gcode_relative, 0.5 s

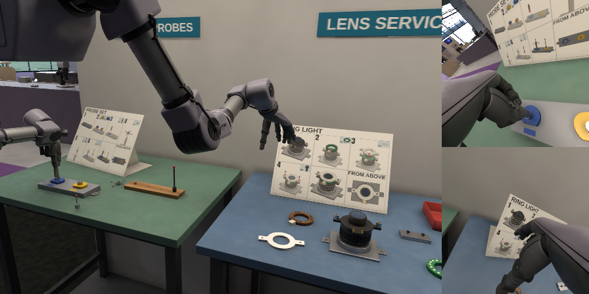R 584 -428 1120, 7 3 -100, 91 -41 5, 96, tips 15 -12 123, 26 105 124, 5 106 125, -16 106 122, -40 102 103. L 391 410 982, -1 0 -100, -79 -62 0, 10, tips 15 -33 124, 21 -57 125, 5 -58 125, -12 -41 58, -27 -39 53. Base. Camera -449 -623 1399, 90 34 -28, 36 -93 2

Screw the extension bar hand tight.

T2 G91 G1 X-1.5 Y0.9 Z-0.2 A0.1 B0.1 C-53.5 S0.0
T2 M100 (ring) -0.1 -1.1 -0.5
T2 M100 (little) -0.3 -1.1 -1.0
